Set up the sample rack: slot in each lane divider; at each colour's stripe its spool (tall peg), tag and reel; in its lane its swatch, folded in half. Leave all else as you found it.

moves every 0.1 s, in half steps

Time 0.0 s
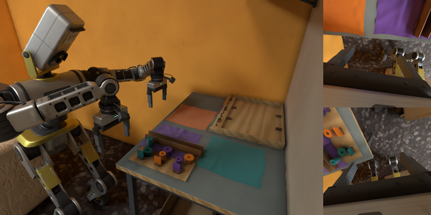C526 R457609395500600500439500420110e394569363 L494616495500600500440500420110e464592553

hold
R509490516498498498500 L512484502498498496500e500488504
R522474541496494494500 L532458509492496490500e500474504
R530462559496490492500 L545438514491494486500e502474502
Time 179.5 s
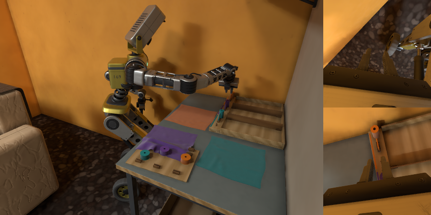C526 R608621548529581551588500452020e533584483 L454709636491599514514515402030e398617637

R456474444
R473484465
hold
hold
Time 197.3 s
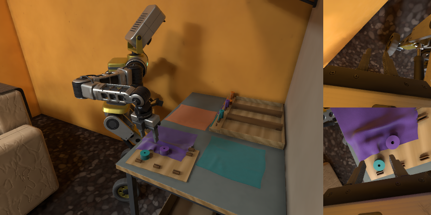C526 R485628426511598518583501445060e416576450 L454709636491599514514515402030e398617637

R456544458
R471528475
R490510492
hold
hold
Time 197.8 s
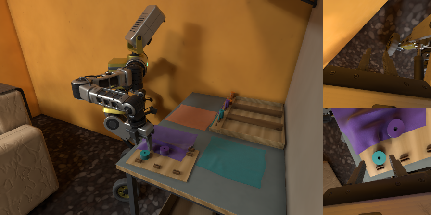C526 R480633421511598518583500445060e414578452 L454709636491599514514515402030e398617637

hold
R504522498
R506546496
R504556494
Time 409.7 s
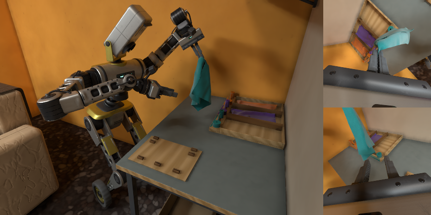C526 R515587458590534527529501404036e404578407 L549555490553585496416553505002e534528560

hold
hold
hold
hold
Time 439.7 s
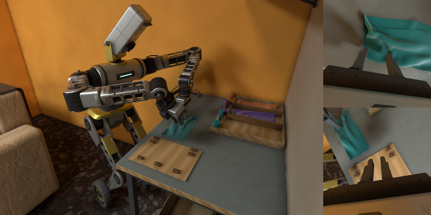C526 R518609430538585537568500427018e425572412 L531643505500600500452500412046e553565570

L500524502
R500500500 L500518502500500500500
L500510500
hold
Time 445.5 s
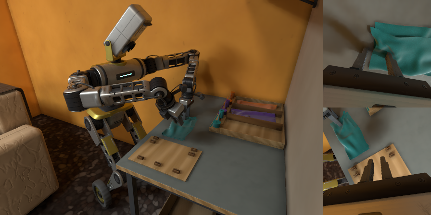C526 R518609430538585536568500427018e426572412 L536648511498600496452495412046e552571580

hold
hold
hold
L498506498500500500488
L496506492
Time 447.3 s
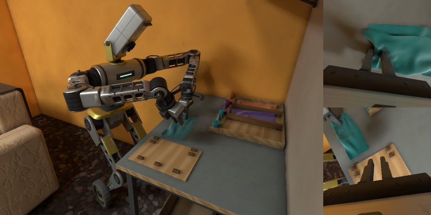C526 R518609430538585536568500427018e426572412 L535648508497600496452495412021e552571577

L496506498500500500490
L494506492
L494506492
hold
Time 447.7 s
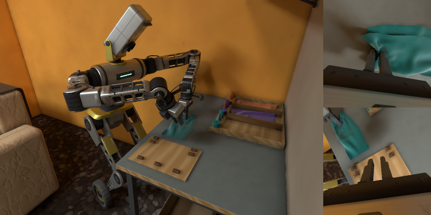C526 R518609430538585536568500427018e426572412 L534648507498600496453495412011e553571576

hold
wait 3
L496504496500502500494
L494504494500502500494
L494504494500500500494
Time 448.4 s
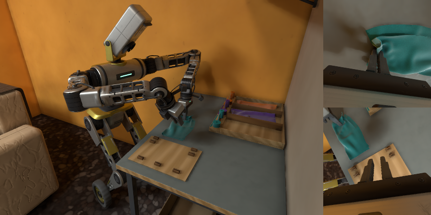C526 R518609430538585537568500427018e425572412 L533647506498600496452496412004e553570575

hold
L498506502500500502500
hold
hold
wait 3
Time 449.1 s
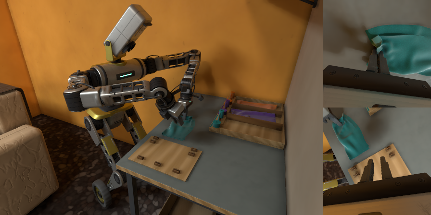C526 R518609430538585536568500427018e425572412 L533648506498600496452495412004e553570575

L498494500
L496482500502500500500
L498476498502500500500
L498474496502500500500
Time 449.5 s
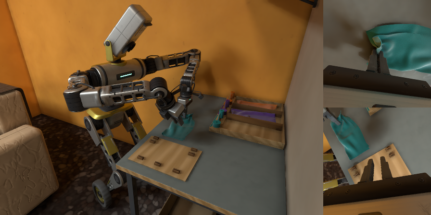C526 R518609430538585537568500427018e425572412 L533644506498600497452496412004e553569575

L496464492504500500500
L495454486504500498500
L493450482504500498500
L491452482504500498500
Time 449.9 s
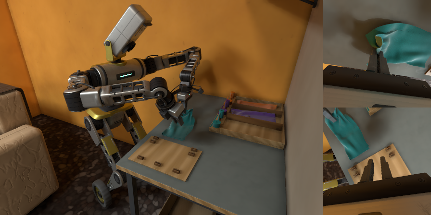C526 R518609430538585536568500427018e426572412 L532634503499600499452499412004e553565571

L494472490
L498490496
L500500500
hold
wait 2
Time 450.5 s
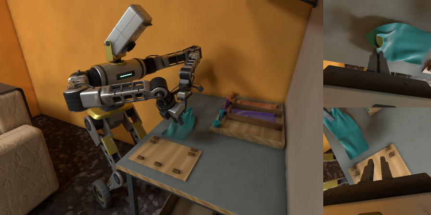C526 R518609430538585537568500427018e426572412 L531632502499600500452500412004e553563569

hold
L494482488
L489462476e495474474
L485452469
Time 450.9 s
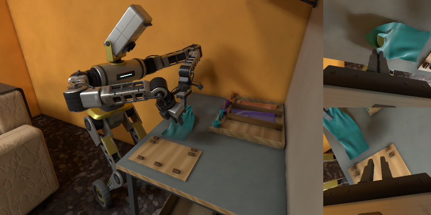C526 R518609430538585537568500427018e426572412 L530626499499600500452500412004e552561567

L485452471
L485452473
L485454473
L487456475498498498500
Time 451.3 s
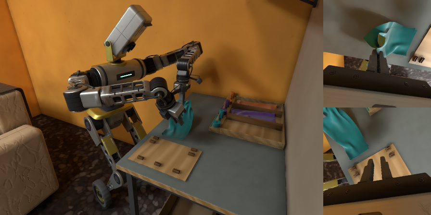C526 R518609430538585537568500427018e426572412 L526616493499600500452500412004e551556561

L489460476498498496500
L489460478498498494500
L487458477496496494500
L487456477496496494500e485468481
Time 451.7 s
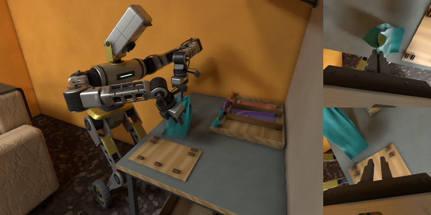C526 R518609430538585536568500427018e426572412 L524607488504600498454500411004e549551556

L491456478496496494500
L503454482494492492500
L517452487490486490500
L522450489490482490500
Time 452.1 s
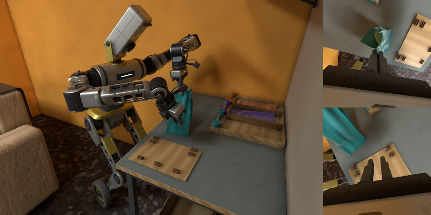C526 R518609430538585537568500427018e426572412 L525597484511599494461498408004e546545555

L522450489490480490500
L522450489490482488500
L526450491488482488500
L532462497486478489500e489482518
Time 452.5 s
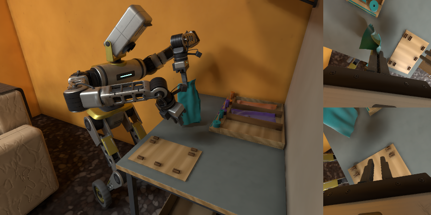C526 R518609430538585537568500427018e426572412 L531586482520597488475493403004e544541556

L540474502484474491500
L542476502484474491500
L542474502484474493500
L542474502482474493500
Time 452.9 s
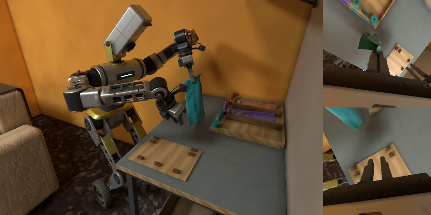C526 R518609430538585537568500427018e426572412 L540581483528594481493483402004e543539561

L540476502482474491500
L540478502484474491500
L540480504484476493500
L542482506482476493500
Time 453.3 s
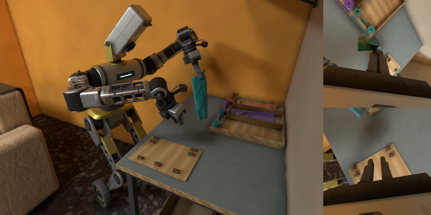C526 R518609430538585537568500427018e426572412 L548576483537590476510471405004e543540565

L544478506482474491500
L542476504484474491500
L542478502484474493500
L546488498480476495500e500502512
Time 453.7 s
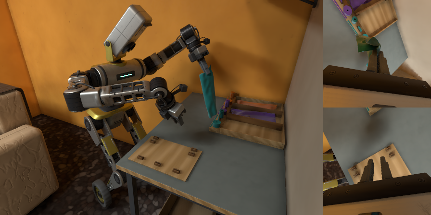C526 R518609430538585537568500427018e426572412 L558572484547584473526458413004e543540568

L552496492478480495500e501506514
L552496490478480495500
L552496490476480495500
L552494492476482495500
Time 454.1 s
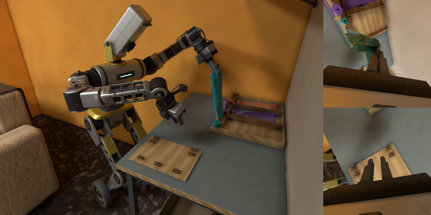C526 R518609430538585537568500427018e426572412 L569571482554577467536443426004e544542570

L554496492478482495500
L552494492478480497500
L548496490476480497500
L550496490476480495500
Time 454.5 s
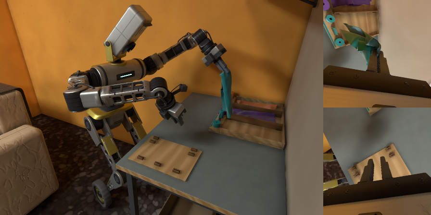C526 R518609430538585536568500427018e426572412 L580570480561570463544431443004e545545571

L552496490478480495500
L552496490478480495500
L552498490478482495500e504506496
L559506484480488493500e504508492
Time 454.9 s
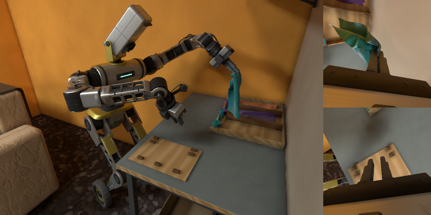C526 R518609430538585536568500427018e426572412 L592570478569562462549422461004e547547570

L563510477486494489500e509512484
L563512473488498488500e511514478
L561512470488498490500e509514476
L563514471488498490500e509516474
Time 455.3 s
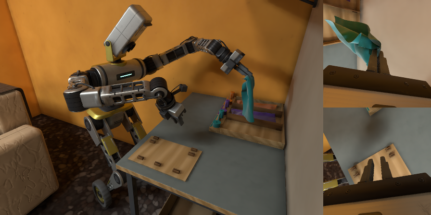C526 R518609430538585536568500427018e426572412 L606573472574553458543415470004e549550566

L565514473488498488500e509518472
L565512473488498488500e509518470
L565512473488498490500e507520466
L561510470486498489500e506520462
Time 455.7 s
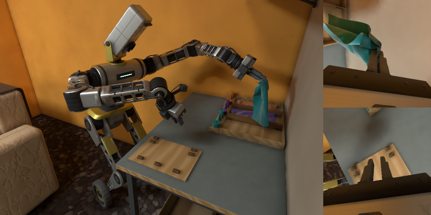C526 R518609430538585536568500427018e426572412 L620575466579543456537410478003e550554559

L559512470488498488500e506522460
L553516470490498488500e508530460
L549522472492498490500e508538460
L545526476494500490500e506538462
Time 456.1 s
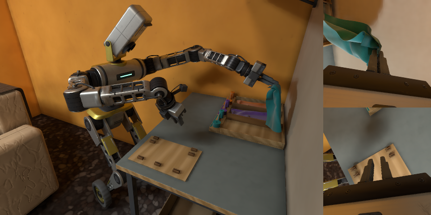C526 R518609430538585536568500427018e426572412 L632580460582534455530406484003e552560550

L541526476494500490500e504538462
R500498500 L541526476494500490500e502544458
L541528476494500490500e498544456
L527518485e497530472
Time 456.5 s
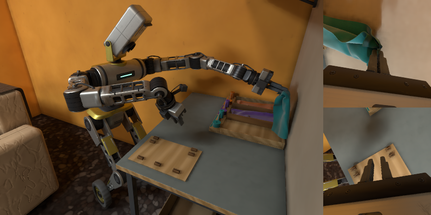C526 R518609430538585536568500427018e426572412 L640585455584526453523404487003e552569541

hold
hold
L500500500
hold
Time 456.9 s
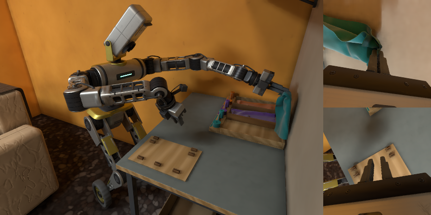C526 R518609430538585537568500427018e426572412 L641585455585526453523403487003e552570540

hold
hold
hold
hold
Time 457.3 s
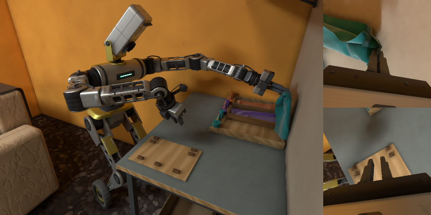C526 R518609430538585537568500427018e426572412 L641585455585526453523403487003e552570540

hold
hold
hold
hold
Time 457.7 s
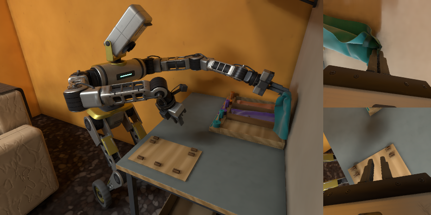C526 R518609430538585537568500427018e426572412 L641585455585526453523403487003e552570540

hold
hold
hold
hold
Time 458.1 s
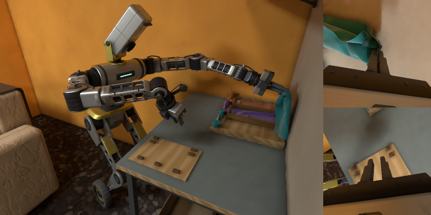C526 R518609430538585537568500427018e426572412 L641585455585526453523403487003e552570540

hold
hold
L500500502500508500500
L502500506498516500500
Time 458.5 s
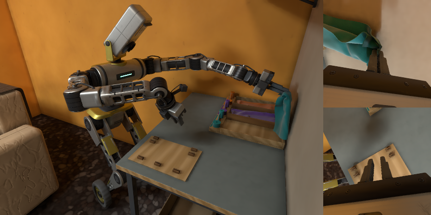C526 R518609430538585537568500427018e426572412 L641585455583526450522403487003e552571540

L502500508498520500500
L500500506500520500500
L500500504500520500500
L502500506500520500500
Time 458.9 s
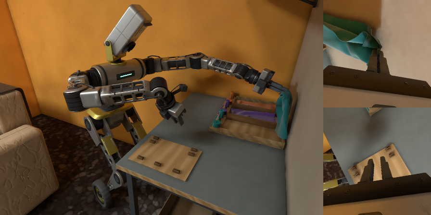C526 R518609430538585537568500427018e426572412 L641586457574526438520403484003e553570546

L502500506500520500500
L502500506498520498500
L502502504498518498500
L502502506500518500500
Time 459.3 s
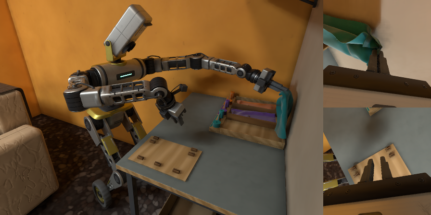C526 R518609430538585537568500427018e426572412 L641586458565525428517403482003e554571548

L502500506500520500500
L500502506500520498500
L498502502500514498500
hold
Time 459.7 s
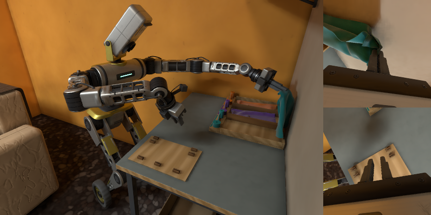C526 R518609430538585537568500427018e426572412 L641586459557524421515403481003e554578548

hold
L500500500
hold
hold
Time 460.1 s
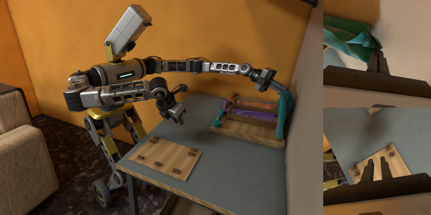C526 R518609430538585537568500427018e426572412 L641586459557524421515403481003e554578548

hold
hold
hold
hold
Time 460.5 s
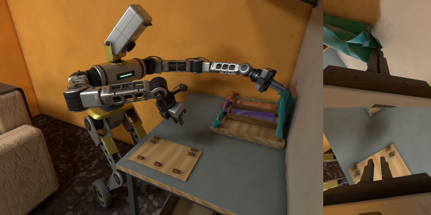C526 R518609430538585537568500427018e426572412 L641586459557524421515403481003e554578548

hold
hold
hold
hold
hold
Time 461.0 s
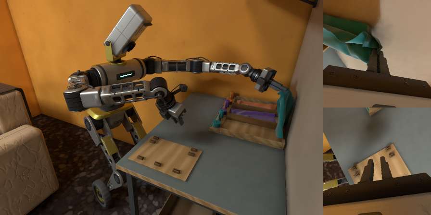C526 R518609430538585537568500427018e426572412 L641586459557524421515403481003e554578548

hold
hold
hold
L500518506
L496534510
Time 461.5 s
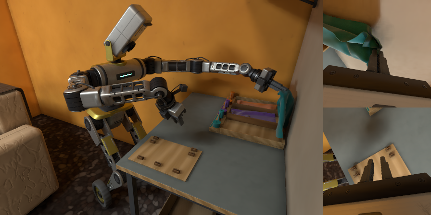C526 R518609430538585537568500427018e426572412 L641587459557524421515403481003e555579549

L489542514504500502500
L479540513510498506500
L471536513514494509500
L470532511514488511500
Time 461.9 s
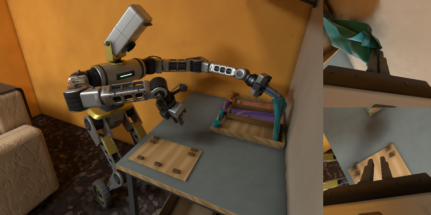C526 R518609430538585537568500427018e426572412 L637596462557531424519405475003e555578555

L467532513512484512500
L467530513512484512500
L469530513512484512500
L472528509514486513500
